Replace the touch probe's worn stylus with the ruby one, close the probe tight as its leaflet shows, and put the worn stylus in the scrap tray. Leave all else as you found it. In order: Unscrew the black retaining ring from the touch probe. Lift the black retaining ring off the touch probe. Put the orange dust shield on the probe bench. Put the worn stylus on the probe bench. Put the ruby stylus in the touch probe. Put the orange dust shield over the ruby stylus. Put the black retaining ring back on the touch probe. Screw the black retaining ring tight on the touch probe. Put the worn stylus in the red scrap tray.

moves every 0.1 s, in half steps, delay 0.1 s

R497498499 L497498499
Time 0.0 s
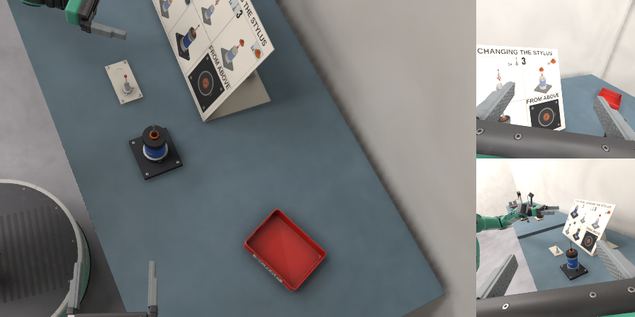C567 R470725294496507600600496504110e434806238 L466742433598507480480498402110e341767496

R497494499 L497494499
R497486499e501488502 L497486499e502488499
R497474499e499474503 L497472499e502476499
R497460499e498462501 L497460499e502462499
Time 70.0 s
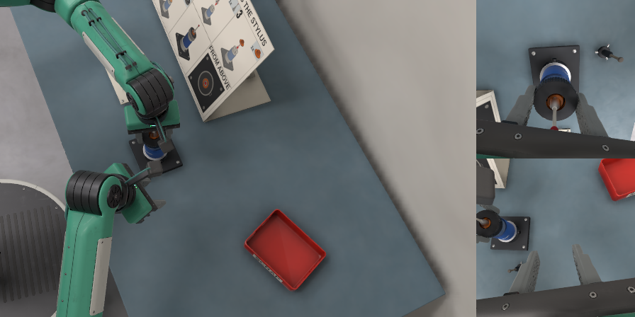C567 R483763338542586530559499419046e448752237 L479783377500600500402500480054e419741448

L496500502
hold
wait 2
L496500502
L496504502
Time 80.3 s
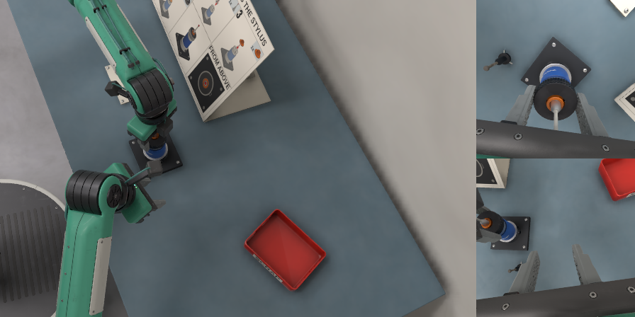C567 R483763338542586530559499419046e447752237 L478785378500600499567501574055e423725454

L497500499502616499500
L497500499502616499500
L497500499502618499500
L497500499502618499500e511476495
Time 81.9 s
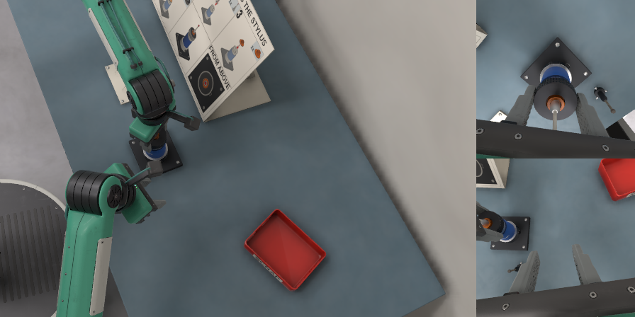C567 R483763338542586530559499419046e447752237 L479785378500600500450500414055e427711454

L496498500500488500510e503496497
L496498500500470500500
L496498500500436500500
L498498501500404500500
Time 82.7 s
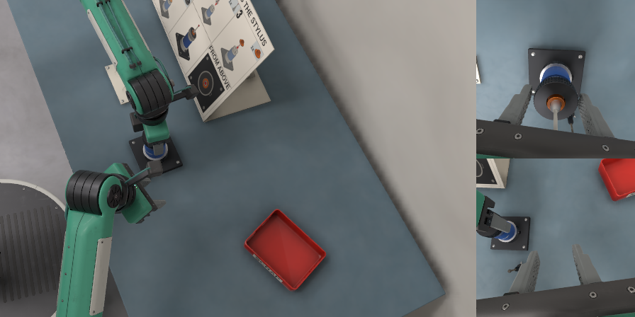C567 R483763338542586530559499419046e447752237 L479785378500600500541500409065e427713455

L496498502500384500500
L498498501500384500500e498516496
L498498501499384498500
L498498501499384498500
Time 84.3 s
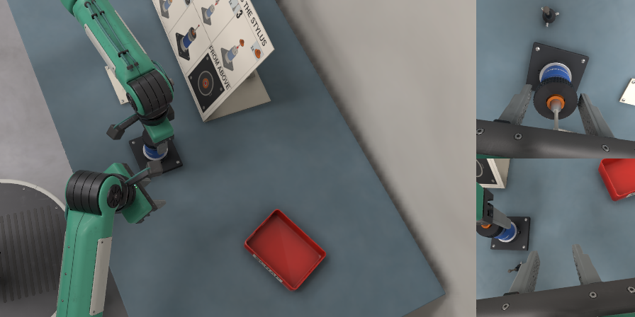C567 R483763338542586530559499419046e448752238 L479785378500600500441500581065e422732452

L496498502500384500500
L496500502500388500500e492530486
L498500501499404498500
L498498501499424498482
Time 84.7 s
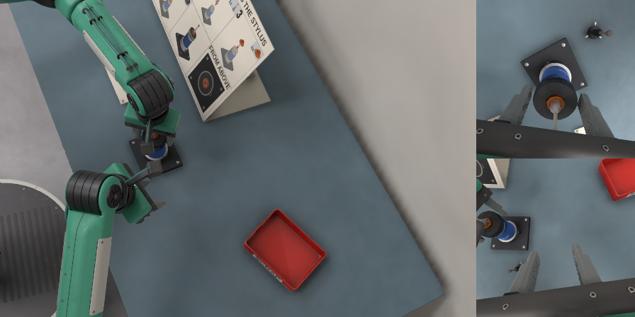C567 R483763338542586530559499419046e448752237 L479785378500600500401500513065e420739450

L498498501500450500500
hold
L498498501500534500500
L498498501500584500500e510470513
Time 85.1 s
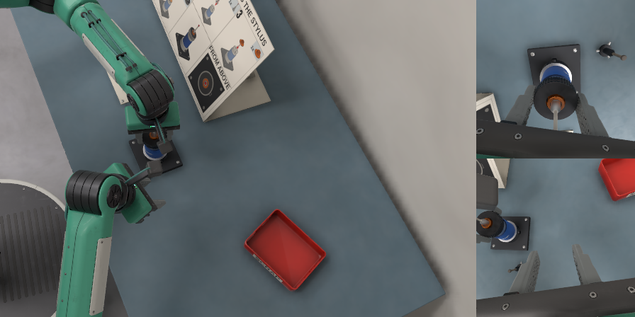C567 R483763338542586530559499419046e448752237 L479785378500600500401500485055e418742448

L498498501500612500500
L498498501500616500500
L498498501501616502500
L496498502503616501500e512466508
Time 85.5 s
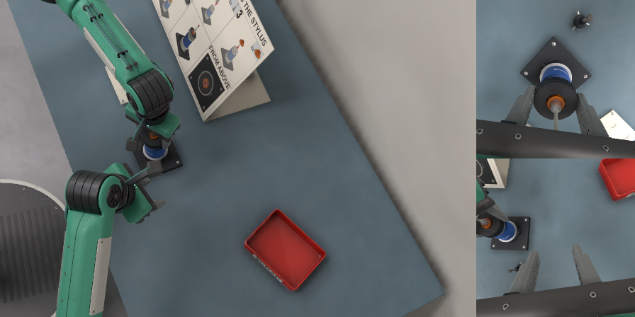C567 R483763338542586530559499419046e448752237 L479785378500600500419500559055e420736451

L496498502503616501500
L496498502503616501500
L496498502503616501500e512470503
L496498502503616501500
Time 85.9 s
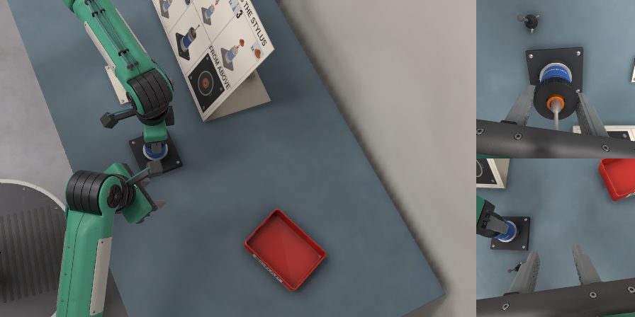C567 R483763338542586530559499419046e447752237 L479785378501600499490501600055e422730453

L496498502503616501500
L496498502503616501500
L496498502503616501500e511470500
L496498502503616501500
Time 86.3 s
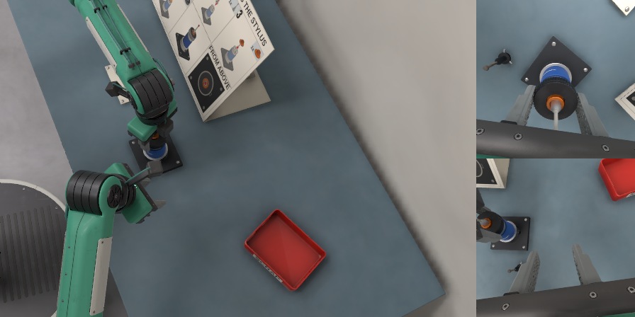C567 R483763338542586530559499419046e448752237 L479785378500600499567501574055e424725454

L496498502502616499500
L498498501502616499500
L498498501502616499500e511476495
L498498501502616499500
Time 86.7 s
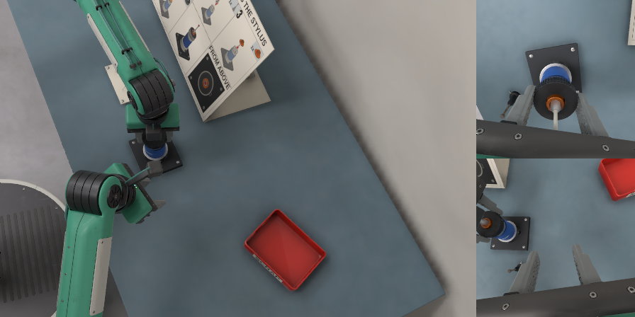C567 R483763338542586530559499419046e447752237 L479785378499600500600501500055e425720454

L498498501502616499500
L496498502502616499500
L496498502500616500500e504482500
L496498502500616500500
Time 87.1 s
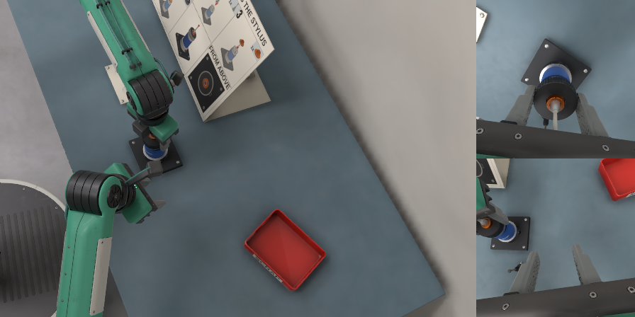C567 R483763338542586530559499419046e448752237 L479785378500600500567500425055e426716454

L496498502501616502500
L496498502501616502500e507484495
L498498501502616499500
L498498501502608499500
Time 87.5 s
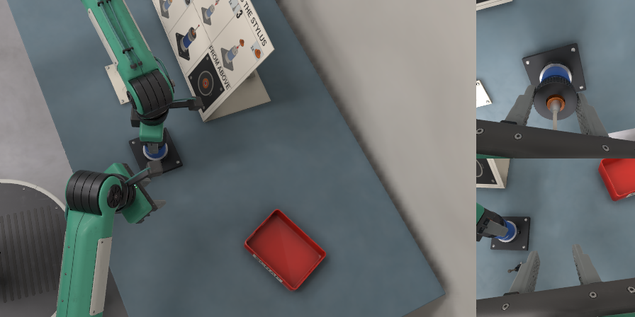C567 R483763338542586530559499419046e448752237 L479785378500600500489500401055e427712455

L496498502503570501500
L496498502503528501500
hold
hold
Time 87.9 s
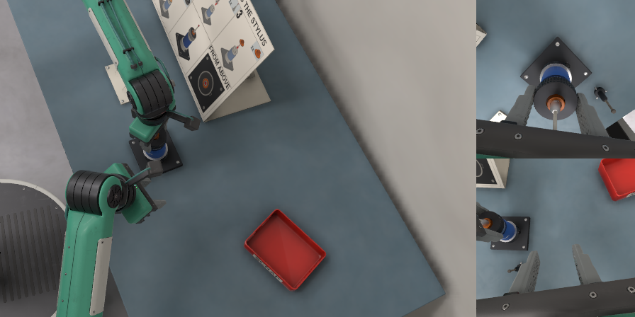C567 R483763338542586530559499419046e448752237 L479785378500600500450500414055e428710454

L498498501500488500510
L498498501500470500500
L498498501501436497500e501502497
L498498501501404497500
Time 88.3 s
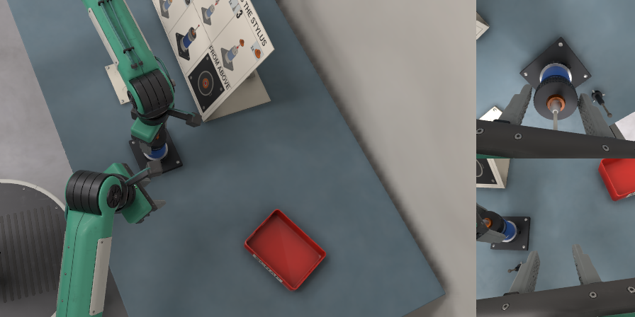C567 R483763338542586530559499419046e448752237 L479785378500600500463499407065e427711454

L498498501500388500500
L496498502500384500500
L496500502500384500500e497514499
L497498499499384498500
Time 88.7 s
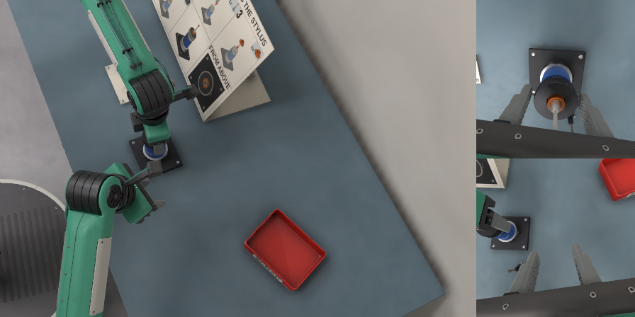C567 R483763338542586530559499419046e447752237 L479785378500600500541500409065e427714454

L498498501499384498500
L498498501499384498500
L498498501500384500500e497518497
L496500502500384500500
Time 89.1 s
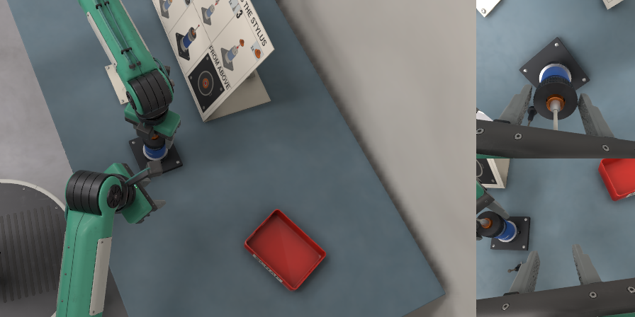C567 R483763338542586530559499419046e447752237 L479785378500600500595500470065e426717455

L498500501500386500500
L498498501499384498500
L498498501499384498500e497518497
L498498501499384498500
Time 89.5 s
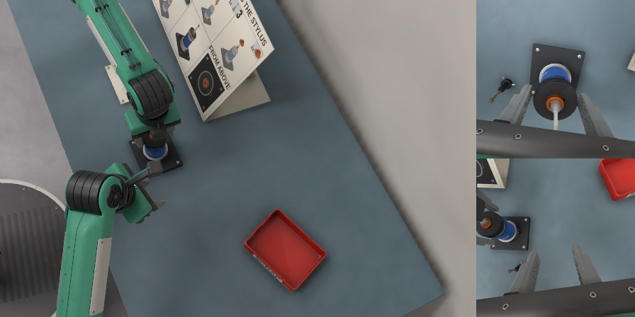C567 R483763338542586530559499419046e447752237 L479785378500600500586500551065e425722454

L498498501500384500500
L496498500500384500500
L497498499499384498500e493524494
L497500499499384498500
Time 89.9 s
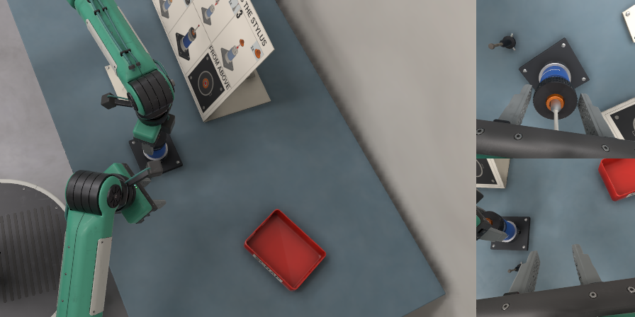C567 R483763338542586530559499419046e448752237 L479785378500600500520500598065e424726453

L498498501499384498500
L496500502499386498500e492528492
L498498501499386498500
L498498501499384498500
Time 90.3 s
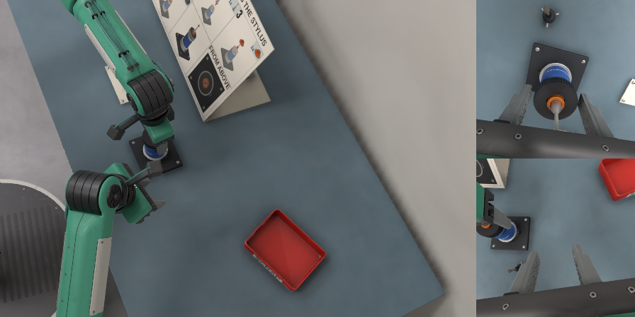C567 R483763338542586530559499419046e448752237 L479785378500600500441500581065e422732452

L498498501499384498500e491528489
L496498502499388498500
L496498502499404498500
L498500501499424498481
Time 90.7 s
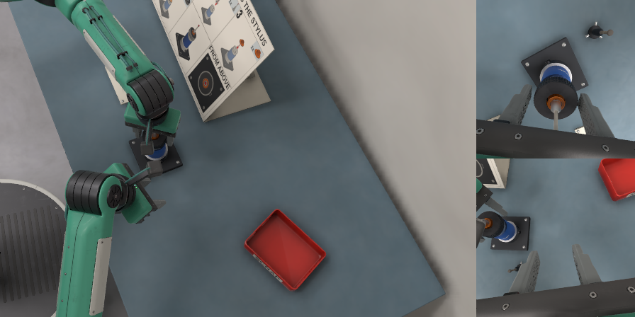C567 R483763338542586530559499419046e447752237 L479785378500600500401500513065e420738450

L498500501500450500500
hold
L498498501500534500500e507484506
L498498501500584500500
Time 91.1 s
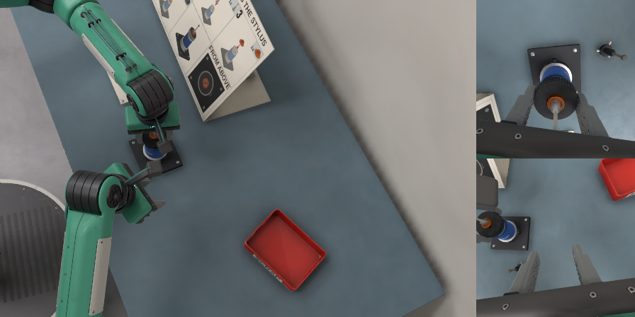C567 R483763338542586530559499419046e447752237 L479785378500600500401500485055e418742448

L498498501500610500500
L498498501501616502500e512466512
L498498501501616502500
L498498501503616501500
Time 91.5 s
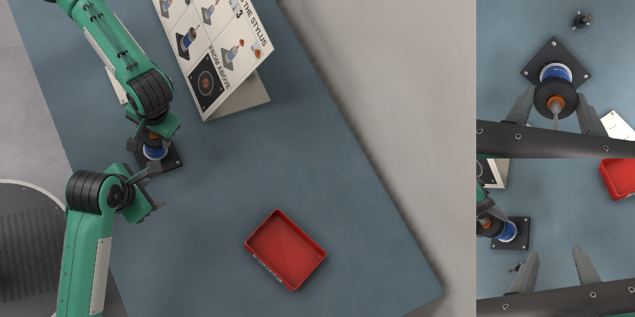C567 R483763338542586530559499419046e448752237 L479785378500600500419501559055e420736451

L496498502503616501500e513468505
L496498502503616501500
L496498502503616501500
L496498502503616501500
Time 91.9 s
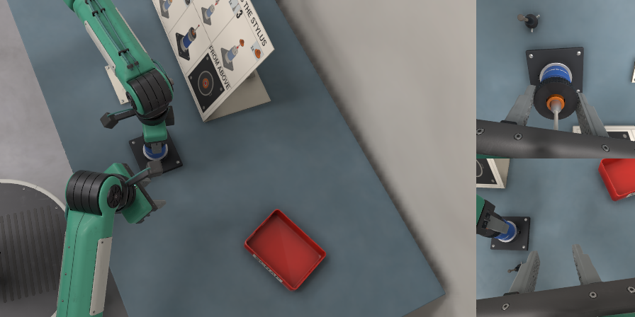C567 R483763338542586530559499419046e448752238 L479785378501600499490501599055e422729453

L496498502503616501500e513468499
L496498502504616500500
L496498502504616500500
L496498502504616500500
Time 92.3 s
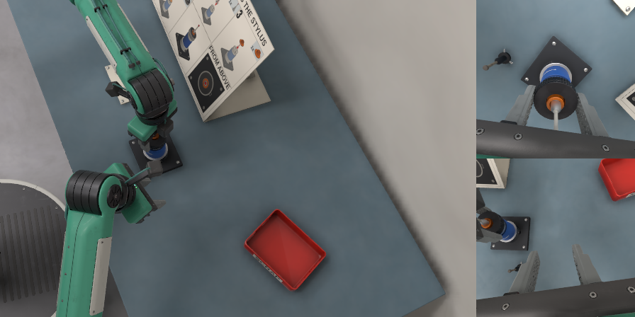C567 R483763338542586530559499419046e447752237 L479785378500600499567501574055e424724454

L496498502503616501500
L498498501502616499500e510474498
L498498501502616499500
L498498501502616499500
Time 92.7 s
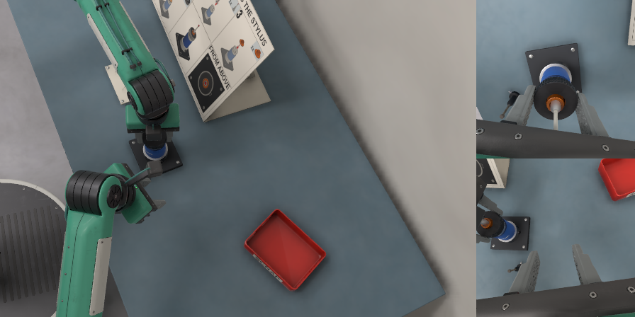C567 R483763338542586530559499419046e447752237 L479785378500600500600500500055e425719454

L498498501502616499500
L498498501500616500500e506480499
L498498501500616500500
L498498501500616500500
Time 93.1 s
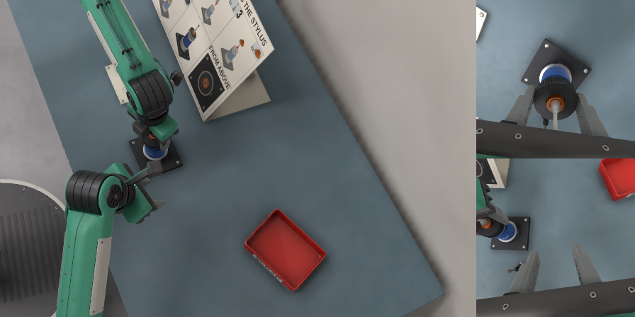C567 R483763338542586530559499419046e448752237 L479785378500600500567500426055e426715454

L498498501501616502500
L498498501503616501500e507482495
L498498501502616499500
L498498501502610499500
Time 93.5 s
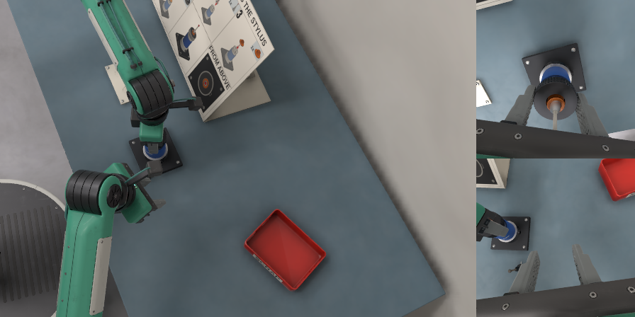C567 R483763338542586530559499419046e448752238 L479785378500600500489500401055e427712454

L498498501502570499500
L498498501502528499500
hold
hold
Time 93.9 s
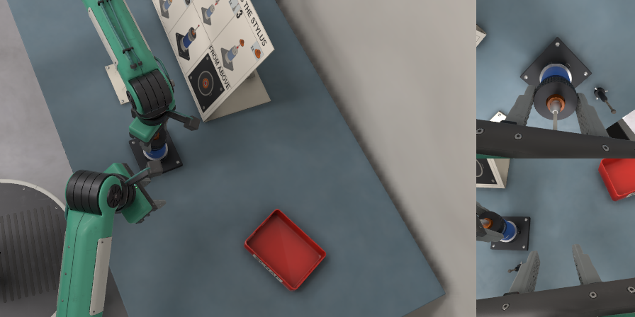C567 R483763338542586530559499419046e448752237 L479786378500600499450499414055e427710455

L498498501502488499510
L498498501502470499500e503496497
L498498501502436499500
L498498501500404500500
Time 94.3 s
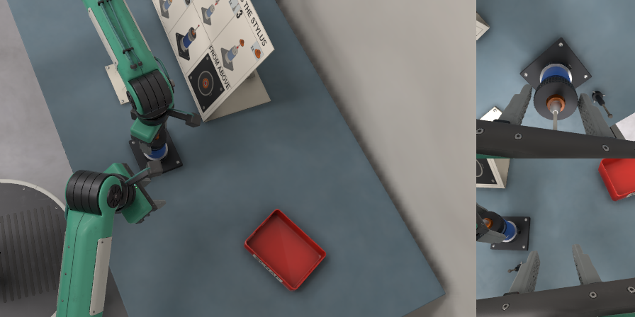C567 R483763338542586530559499419046e448752237 L479785378500600500463500407065e428710454

L496500502500388500500
L496498502499384498500e497514499
L496498502499384498500
L498498501499384498500
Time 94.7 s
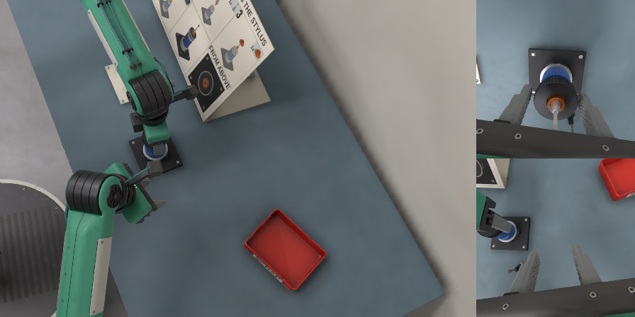C567 R483763338542586530559499419046e448752237 L479785378500600500541500409065e427713454

L498500501500384500500
L498500501500384500500e498516496
L498498501499384498500
L497498499499384498500
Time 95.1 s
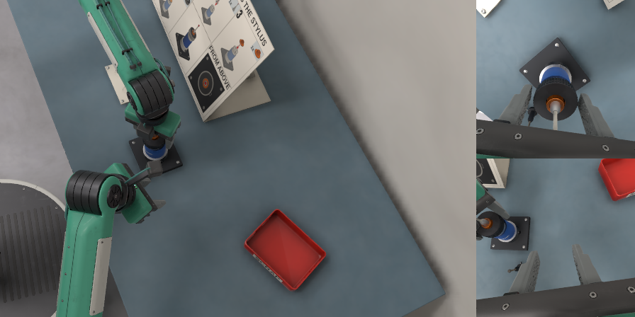C567 R483763338542586530559499419046e448752237 L479786378500600500595500469065e426717454

L496498500500384500500
L498498501500384500500e496520495
L498498501499384498500
L498500501499384498500
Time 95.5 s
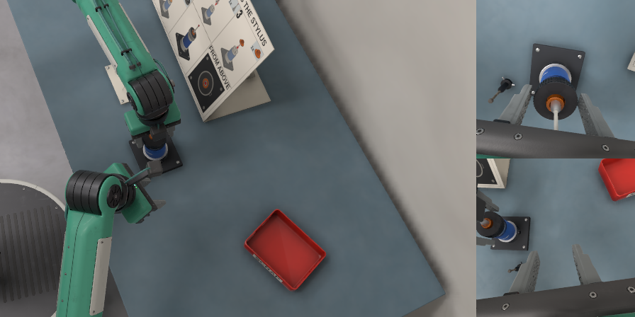C567 R483763338542586530559499419046e448752237 L479785378500600500586500551065e425721454

L496498502499386498500e496522495
L496498502499384498500
L498498501499384498500
L498500501497384499500e493526494
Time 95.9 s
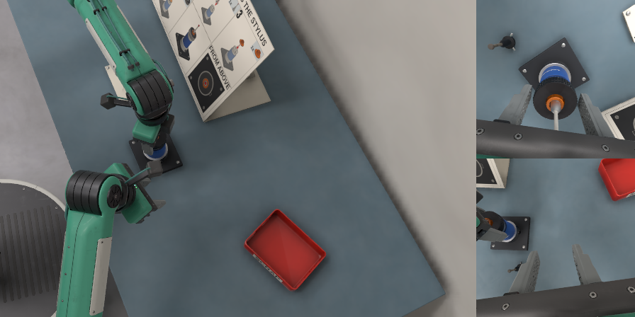C567 R483763338542586530559499419046e448752237 L479785378500600500520499598065e424725454

L498498501497384499500
L498498501499384498500
L496498500500386500500
L496500500500388500500e493526490
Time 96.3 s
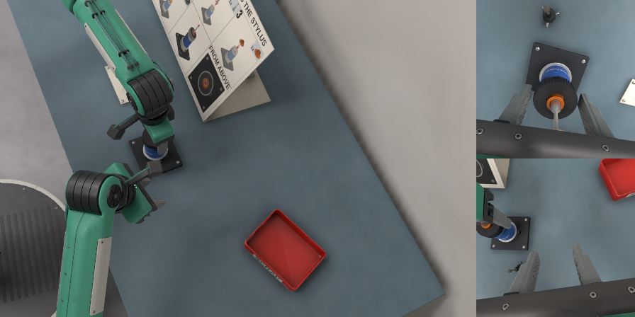C567 R483763338542586530559499419046e448752237 L479785378500600500441500581065e422731453

L498498501499404498500
L498498501499424498481
L498498501499450498500
hold
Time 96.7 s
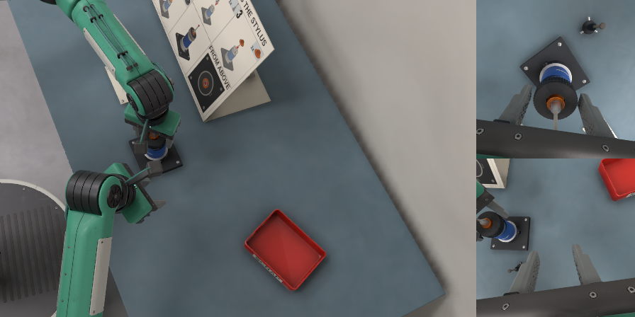C567 R483763338542586530559499419046e448752237 L479785378500600500404500529056e420736451

L498500501500532500500
L498500501500582500500e509474507
L498500501500608500500
L496500502501612502500
